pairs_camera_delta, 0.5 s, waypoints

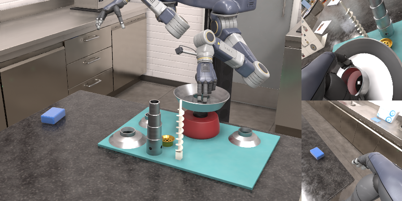R -191 -353 1968, 3 100 -3, -100 2 -6, 96, tips 15 -12 123, 21 106 124, 4 106 125, -13 107 122, -28 104 102. L 197 -9 1622, 0 92 39, 2 -39 92, 62, tips 15 -8 125, 24 -85 126, 6 -85 126, -11 -43 56, -22 -42 51. Base. Camera 776, 0 -92 -39

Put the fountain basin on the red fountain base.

R: position x=+0 y=+0 z=+1 | L: position x=-1 y=+41 z=+16 rotation rx=+0.3 ry=+0.4 rz=-1.0 grip=-15 thumb thumb_x=+1 thumb_y=-26 thumb_z=-4 index index_x=-2 index_y=+13 index_z=-1 middle middle_x=+0 middle_y=+13 middle_z=-2 ring ring_x=+0 ring_y=+0 ring_z=+0 little little_x=+1 little_y=+1 little_z=+1 | base forward=+0 left=+0 turn_left=+0.0
